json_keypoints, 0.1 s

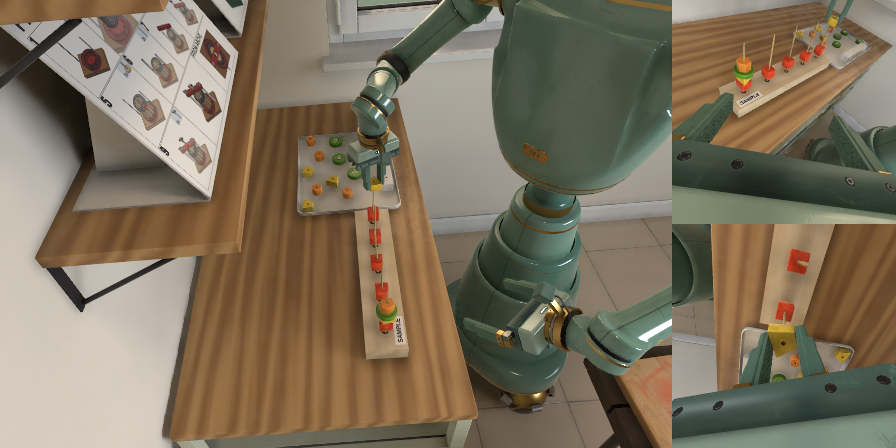R 388 -255 940, 0 0 -100, 98 -21 0, 27. L 486 162 972, 5 -89 -45, -100 -5 0, 110. Camera 986 400 1719, -41 -56 -72, -77 64 -6
{"right": {"points": [387.5, -255.1, 1059.9, 364.5, -249.9, 939.9, 410.7, -259.7, 939.9]}, "left": {"points": [480.8, 268.7, 1026.5, 421.6, 158.4, 972.0, 551.4, 165.3, 972.1]}}

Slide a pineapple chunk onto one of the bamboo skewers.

{"right": {"points": [388.4, -255.8, 1053.5, 366.7, -250.9, 933.5, 410.4, -260.3, 933.5]}, "left": {"points": [480.6, 268.6, 1026.5, 421.4, 158.3, 972.0, 551.3, 165.3, 972.1]}}
